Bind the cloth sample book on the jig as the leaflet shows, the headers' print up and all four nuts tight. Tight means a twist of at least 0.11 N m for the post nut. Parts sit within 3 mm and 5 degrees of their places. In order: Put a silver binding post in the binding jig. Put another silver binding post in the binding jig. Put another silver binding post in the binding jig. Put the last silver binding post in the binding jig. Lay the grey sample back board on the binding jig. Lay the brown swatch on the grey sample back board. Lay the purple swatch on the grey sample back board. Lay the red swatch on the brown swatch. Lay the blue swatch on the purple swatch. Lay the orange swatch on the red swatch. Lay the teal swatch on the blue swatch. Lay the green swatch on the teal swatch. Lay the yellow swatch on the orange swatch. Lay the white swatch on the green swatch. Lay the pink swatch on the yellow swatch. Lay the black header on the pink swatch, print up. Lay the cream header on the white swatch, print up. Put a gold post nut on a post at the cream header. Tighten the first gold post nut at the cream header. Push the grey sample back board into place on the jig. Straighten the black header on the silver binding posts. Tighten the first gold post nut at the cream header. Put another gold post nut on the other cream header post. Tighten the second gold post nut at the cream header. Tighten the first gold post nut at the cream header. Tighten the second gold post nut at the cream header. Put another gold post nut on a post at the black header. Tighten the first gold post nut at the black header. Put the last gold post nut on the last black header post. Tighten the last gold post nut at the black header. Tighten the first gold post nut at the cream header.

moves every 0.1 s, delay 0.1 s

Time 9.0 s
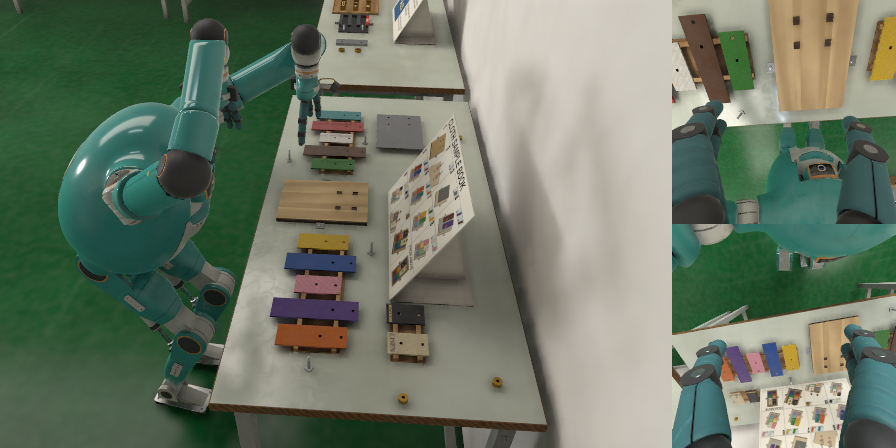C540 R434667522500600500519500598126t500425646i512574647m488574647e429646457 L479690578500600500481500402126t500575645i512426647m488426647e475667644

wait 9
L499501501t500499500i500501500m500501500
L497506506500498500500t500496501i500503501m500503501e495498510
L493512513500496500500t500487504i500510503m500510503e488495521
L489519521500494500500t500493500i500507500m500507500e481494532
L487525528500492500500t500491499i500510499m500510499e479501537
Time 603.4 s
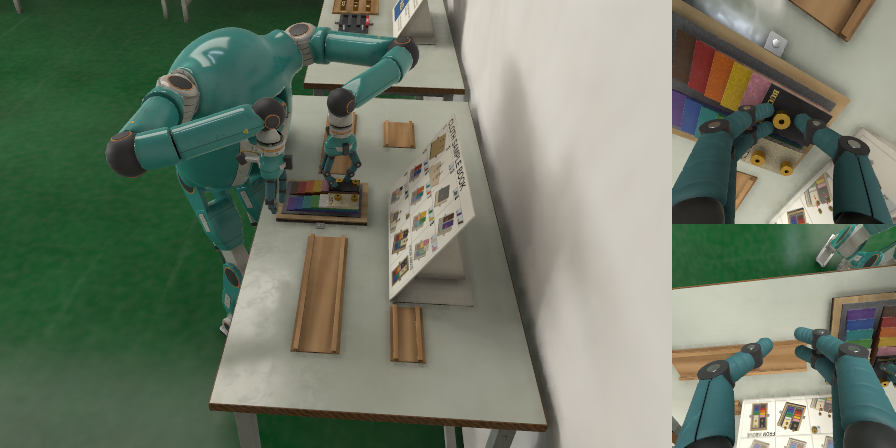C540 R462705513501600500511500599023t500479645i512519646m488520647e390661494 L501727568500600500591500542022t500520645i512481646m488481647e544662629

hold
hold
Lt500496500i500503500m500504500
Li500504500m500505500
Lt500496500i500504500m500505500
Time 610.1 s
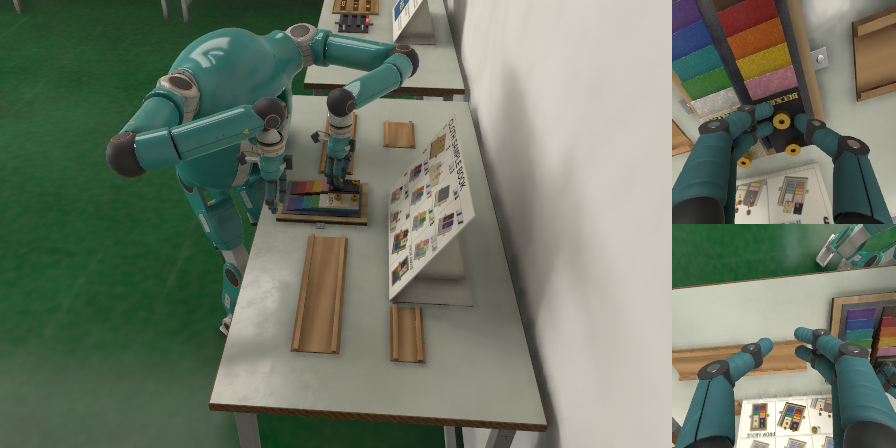C540 R462705513501600500511500599023t500479645i512519646m488520647e390661494 L500727569500600500539500592022t500520645i512481646m488481647e545667629

L499499500500455500500e500496500
L499499500500450500500e500495500
L500499499500449500500
L500499499500450500500
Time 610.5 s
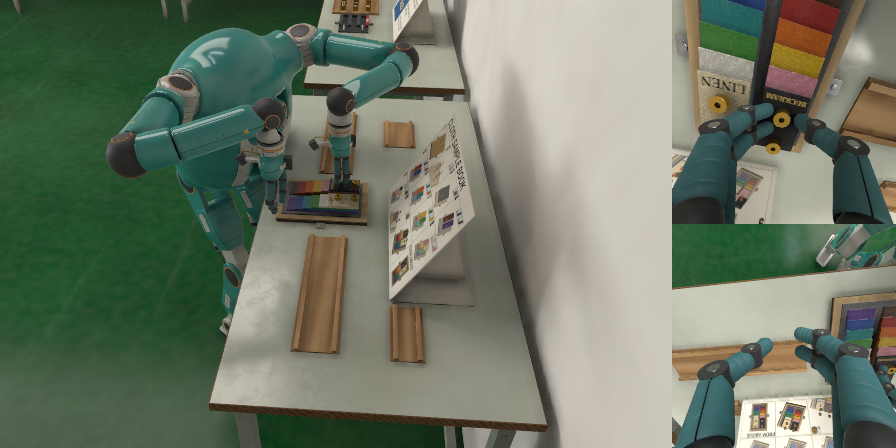C540 R462705513501600500511500599023t500479645i512519646m488520647e390661494 L500726569500600500477500597022t500520645i512481646m488481647e545666628

L500499499500450500500
L499499500500450500500
L499499500500450500500
L500500499500450500500
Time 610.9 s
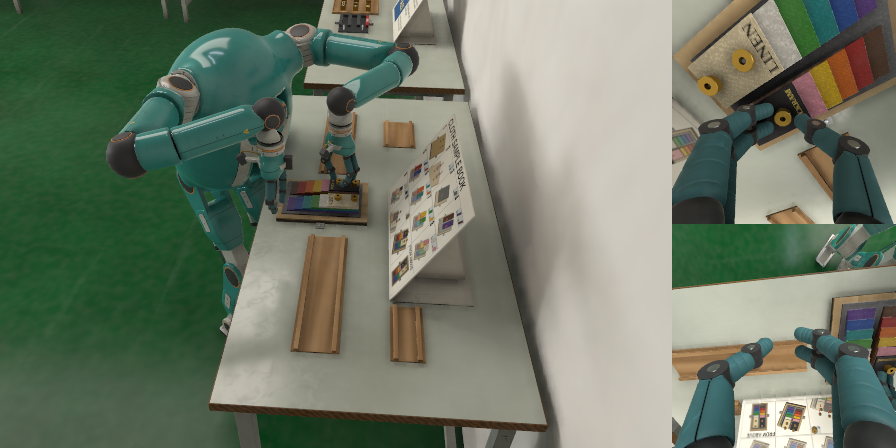C540 R462705513501600500511500599023t500479645i512519646m488520647e390661494 L500725568500600500416500554022t500520645i512481646m488481647e545666628

L500500498500449500500e499495500
L500500499500450500500
L500500499500450499500
L500502500500450500500
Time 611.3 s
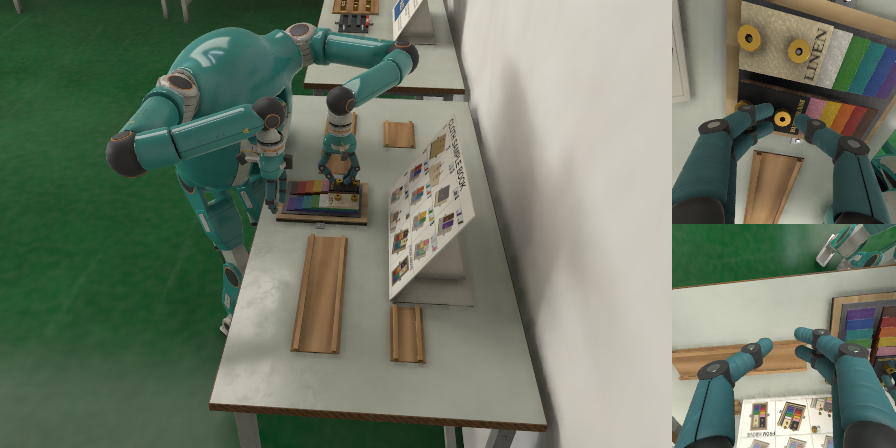C540 R462705513501600500511500599023t500479645i512519646m488520647e390660495 L500725568500600500402500480022t500520645i512481646m488481647e544664628

L500500499500449500500
L501500500500449500500
L500500500500450500500
L501500500500450500500e500495500
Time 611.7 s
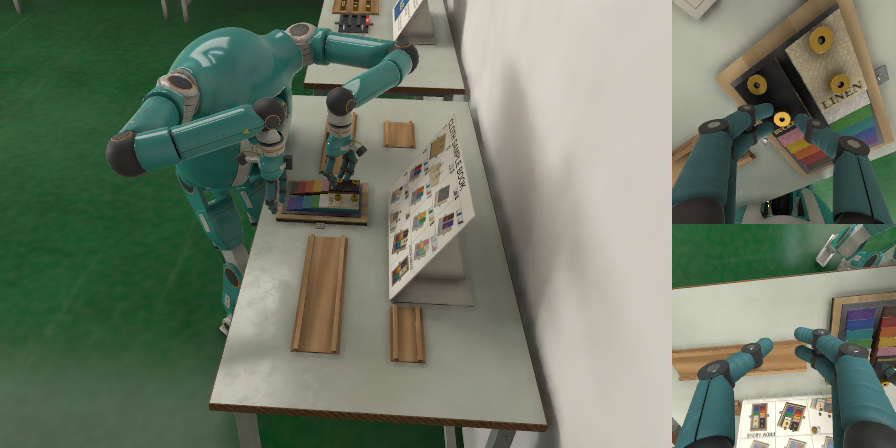C540 R462705513501600500511500599023t500479645i512519646m488520647e390661494 L500726568500600500443500418022t500520645i512481646m488481647e544664628

L501500500500450500500
L501500500500449500500
L501499500500450500500
L501500501500450500500
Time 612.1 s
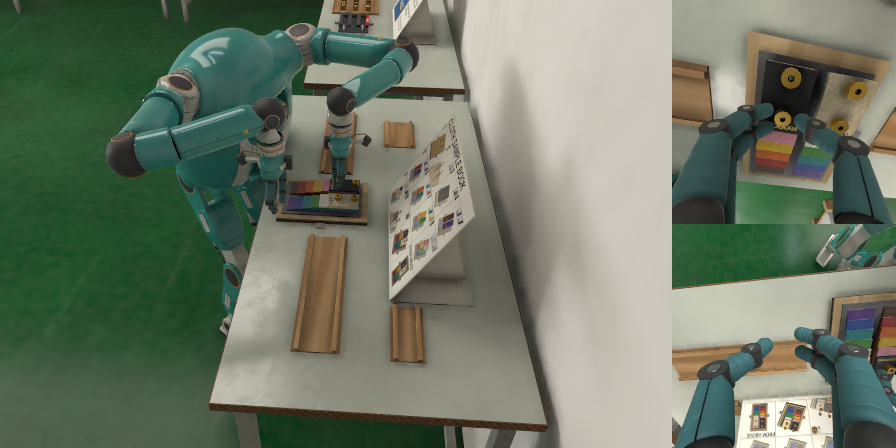C540 R462705513501600500511500599023t500479645i512519646m488520647e390661494 L500726568500600500516500401022t500520645i512481646m488481647e544663628

L500500501500450500500
L500501500500449500500e499495499
L500501500500449500500
L500501501500450500500
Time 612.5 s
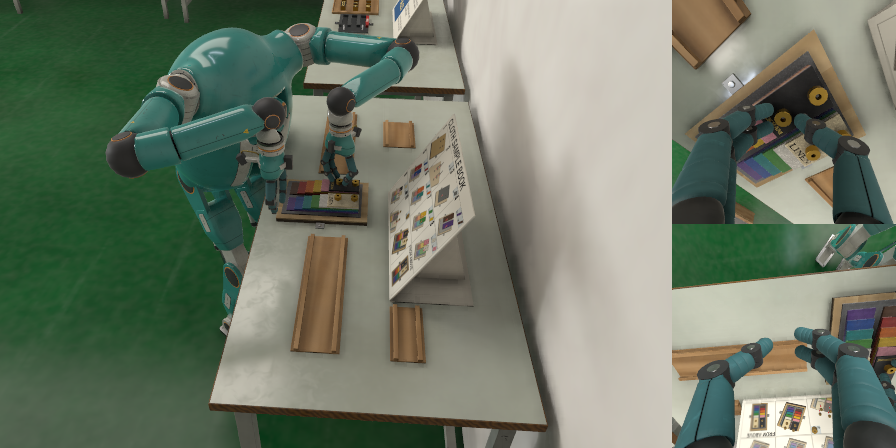C540 R462705513501600500511500599023t500479645i512519646m488520647e390661494 L500726568500600500580500440022t500520645i512481646m488481647e544662628

L500500501500450500500
L501500501500450500500
L500501501500451500500
L500502500500460500500
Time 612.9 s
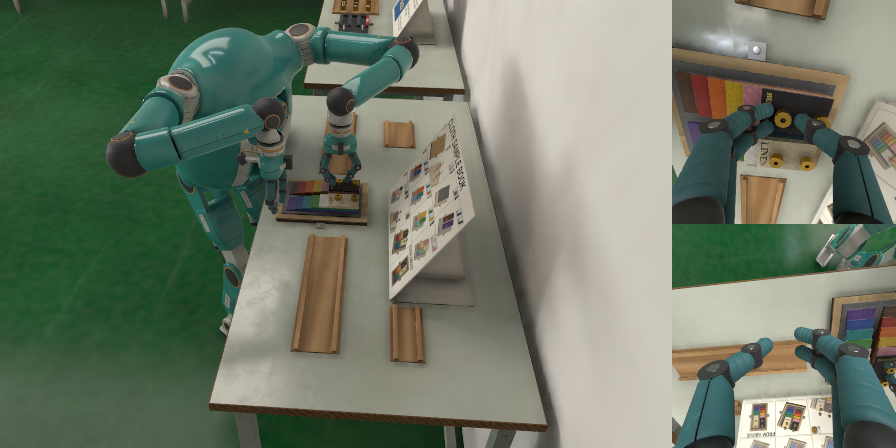C540 R462705513501600500511500599023t500479645i512519646m488520647e390661494 L501726568500600500599500512022t500520645i512481646m488481647e544661628

L500501500500472500500
L500501500500485501500
hold
L500500500500499500500
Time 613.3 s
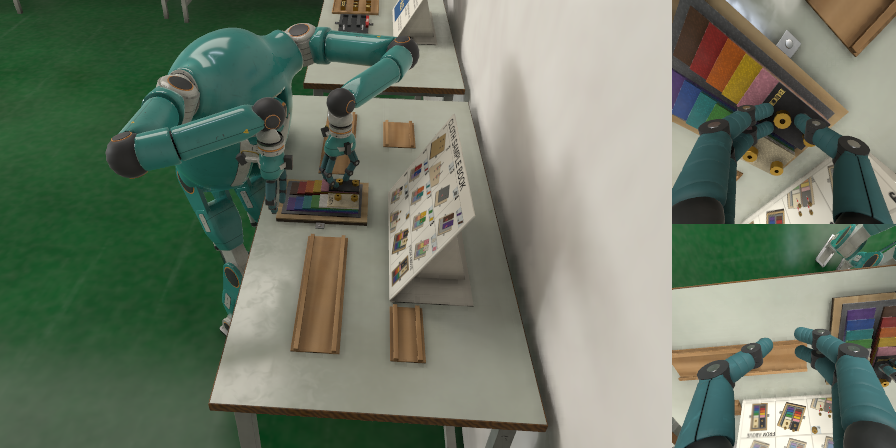C540 R462705513501600500511500599023t500479645i512519646m488520647e390661494 L501727568500600500584500554022t500520645i512481646m488481647e544661628

Lt500496500i500503500m500504500
Li500504500m500505500
Lt500496500m500505500
Lt500496500i500504500m500504500
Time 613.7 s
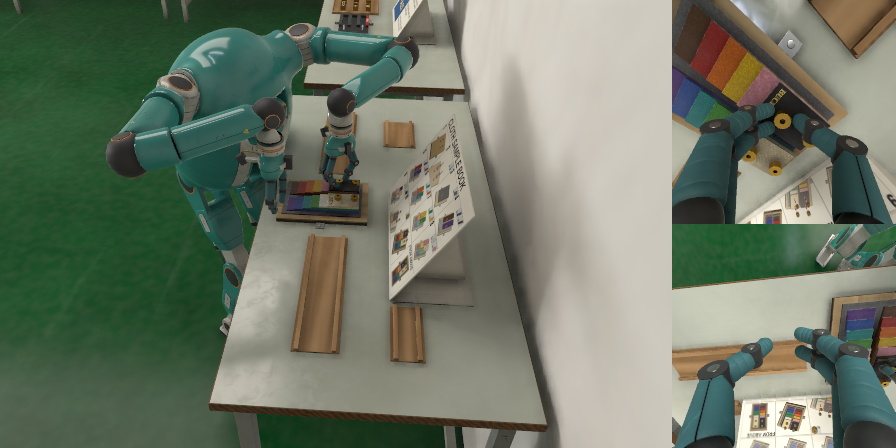C540 R462705513501600500511500599023t500479645i512519646m488520647e390661494 L501727568500600500584500555018t500518645i512482646m488483647e544661628

Li500504500m500503500
Lt500497499i500501500m500502499
Lt500494498i500503499m500505498
Lt500493497i500503498
Lt500492497i500505498m500507498
hold
